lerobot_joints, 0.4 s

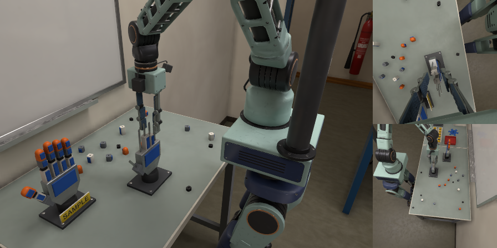R joints -88 42 -81 130 53 56 63, 353 135 213, 0 0 -100, -100 -1 0, 38. Torso joints 434. Base. Camera -124 759 644, 42 -77 -48, -87 -49 1
{"j1.pos": -88.3, "j2.pos": 42.2, "j3.pos": -81.0, "j4.pos": 130.4, "j5.pos": 53.2, "j6.pos": 55.8, "j7.pos": 62.9, "grip.pos": 28, "t1.pos": 434.3, "forward.pos": 0.0, "left.pos": 0.0, "turn_left.pos": 0.0}

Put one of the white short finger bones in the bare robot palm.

{"j1.pos": -86.3, "j2.pos": 35.5, "j3.pos": -88.2, "j4.pos": 130.2, "j5.pos": 43.6, "j6.pos": 57.5, "j7.pos": 52.3, "grip.pos": 28, "t1.pos": 434.1, "forward.pos": -0.1, "left.pos": 0.1, "turn_left.pos": 0.0}
